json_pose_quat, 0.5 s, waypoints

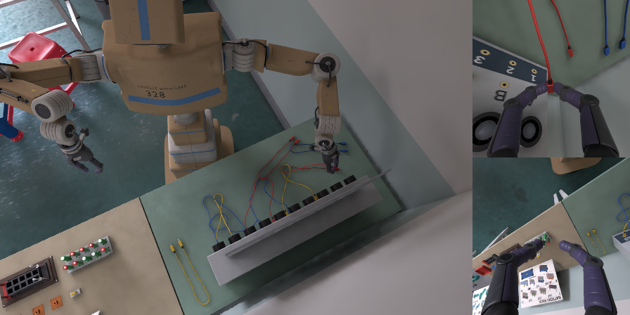R 370 -297 1176, 20 -5 -98, 26 97 0, 25, tips 0 -21 146, 0 21 146. L 385 649 954, 28 41 -87, -83 56 0, 6, tips 0 10 145, 0 -12 145. Base. Camera 730 169 2144, -34 4 -94, 11 99 1
{"right": {"position": [0.370, -0.297, 1.176], "rotation": [0.103, 0.129, 0.986, -0.013], "gripper": 0.025, "thumb": [0.000, -0.021, 0.146], "index": [0.000, 0.021, 0.146]}, "left": {"position": [0.385, 0.649, 0.954], "rotation": [0.229, -0.450, 0.854, 0.122], "gripper": 0.006, "thumb": [0.000, 0.010, 0.145], "index": [0.000, -0.012, 0.145]}, "base": [0.000, 0.000, 0.000]}

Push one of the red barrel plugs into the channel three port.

{"right": {"thumb": [0.000, -0.022, 0.146]}, "left": {"position": [0.390, 0.611, 0.963], "rotation": [0.249, -0.278, 0.925, 0.074], "gripper": 0.000, "thumb": [0.000, -0.006, 0.138], "index": [0.000, 0.009, 0.133]}}
